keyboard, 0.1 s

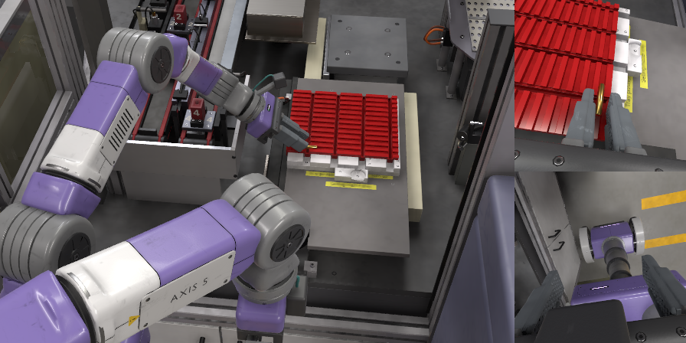R -7 729 393, 0 100 0, -12 0 -99, 94. L 67 1023 1009, 76 64 -9, -12 0 -99, 17. Camera 1061, -2 74 67, 100 2 0

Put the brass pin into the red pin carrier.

L> x17
